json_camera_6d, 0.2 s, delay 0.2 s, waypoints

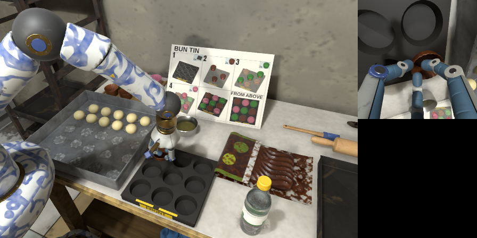R -49 118 867, -7 62 78, -47 -71 52, 16, tips 0 -16 147, 14 8 147, -14 8 146. Base. Camera 706, -3 -76 -64
{"arm": {"position": [-0.049, 0.118, 0.867], "rotation": [-0.878, 0.331, -0.346, -0.473, -0.712, 0.519], "gripper": 0.016, "thumb": [0.000, -0.016, 0.147], "index": [0.014, 0.008, 0.147], "middle": [-0.014, 0.008, 0.146]}, "base": [0.000, 0.000, 0.000]}

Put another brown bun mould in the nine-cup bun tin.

{"arm": {"position": [-0.081, 0.056, 0.896], "rotation": [-0.876, 0.334, -0.348, -0.476, -0.709, 0.519], "gripper": 0.016, "thumb": [0.000, -0.016, 0.147], "index": [0.014, 0.008, 0.147], "middle": [-0.014, 0.008, 0.147]}, "base": [0.000, 0.000, 0.000]}
